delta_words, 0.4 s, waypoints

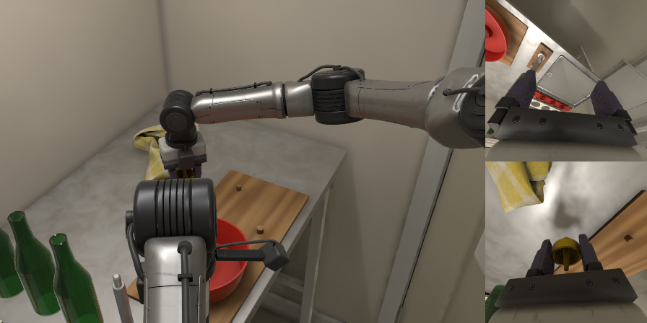R -133 712 865, 0 100 0, 95 0 30, 43. L -63 500 338, 0 100 0, 3 0 -100, 94. Camera 769, 0 61 79, 100 0 0

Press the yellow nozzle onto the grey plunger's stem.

R right 1 up 9 near 1 tipaway 0 close 9 L right 0
